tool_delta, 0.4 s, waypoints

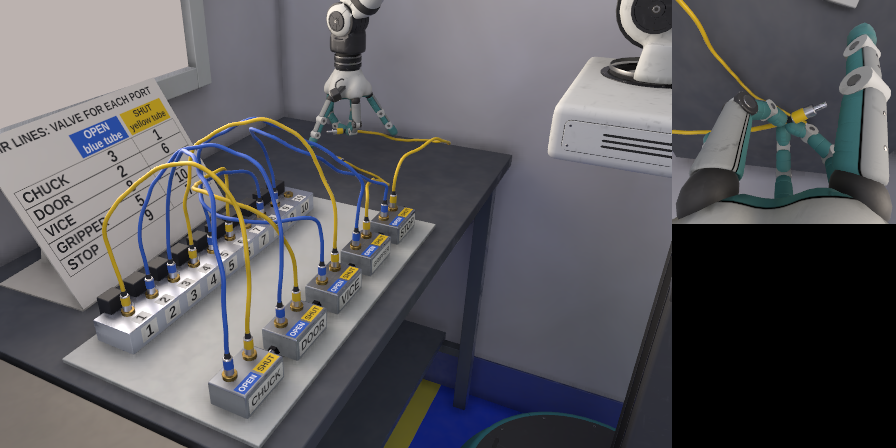R 24 467 1302, 1 100 0, -34 0 94, 3, tips 0 -8 133, 96 -31 142, 5 8 133, -7 8 133, -99 -32 141. Base. Camera 1442, 0 47 88, 100 1 0

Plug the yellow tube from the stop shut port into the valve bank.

R567435525495484435497t500509492i500500500m495493494r507492492l499500500 B500500500
